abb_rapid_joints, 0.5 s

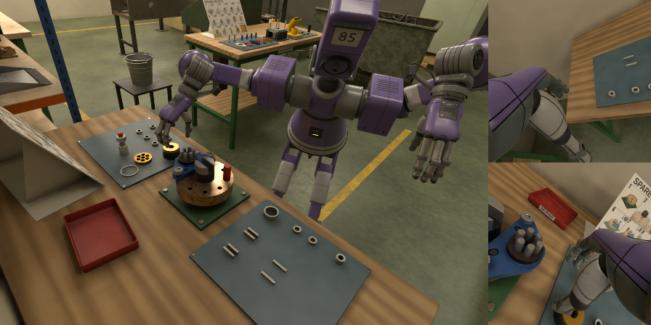R joints 20 92 35 122 72 -86 56, 457 -403 111, -1 -1 -100, 91 -42 0, 66, tips 15 6 125, 24 87 125, 6 87 126, -10 40 64. L joints 20 129 42 109 109 -69 44, 487 240 256, 0 0 -100, -100 0 0, 96, tips 15 12 123, 21 -106 124, 4 -106 125, -13 -107 122. Torso joints 320. Base. Camera 1112 23 604, -77 -23 -60, -34 94 8
T_ROB_R: MoveAbsJ [19.7,92.5,34.6,121.7,71.8,-86.5,55.9], vmax, fine, tool0;
T_ROB_R: g_MoveTo 65.9;
T_ROB_R: Set_thumb [15.2,6.3,124.5];
T_ROB_R: Set_index [23.6,87.0,125.5];
T_ROB_R: Set_middle [6.1,87.4,125.5];
T_ROB_R: Set_ring [-9.9,40.2,63.7];
T_ROB_L: MoveAbsJ [20.5,128.8,41.6,108.9,108.8,-69.0,43.9], vmax, fine, tool0;
T_ROB_L: g_MoveTo 96.0;
T_ROB_L: Set_thumb [15.0,12.0,123.1];
T_ROB_L: Set_index [21.1,-105.7,124.2];
T_ROB_L: Set_middle [4.0,-106.2,125.3];
T_ROB_L: Set_ring [-12.6,-106.9,121.5];
Set_torso [319.7];
Set_base [0.0,0.0,0.0];

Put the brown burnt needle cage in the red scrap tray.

T_ROB_R: MoveAbsJ [8.1,116.1,39.1,115.8,80.8,-75.7,71.9], vmax, fine, tool0;
T_ROB_R: g_MoveTo 65.7;
T_ROB_R: Set_index [23.5,87.3,125.5];
T_ROB_R: Set_middle [6.1,87.7,125.6];
T_ROB_R: Set_ring [-9.9,40.6,65.3];
T_ROB_L: MoveAbsJ [20.7,129.0,41.8,108.5,109.2,-69.4,43.6], vmax, fine, tool0;
Set_torso [316.7];
